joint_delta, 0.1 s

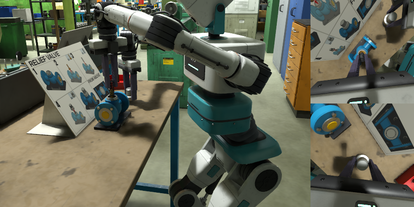R joints 108 60 -95 126 -76 93 -132, 353 -235 35, 0 0 -100, 31 -95 0, 52. L joints 118 1 -93 68 117 -98 -1, 453 -42 153, 0 0 -100, -93 -36 0, 19. Torso joints 256. Base. Camera 549 1021 463, -22 -91 -35, -97 25 -2

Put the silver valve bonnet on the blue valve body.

R537475538466556547503490 L482509494526486520512481 B500500500
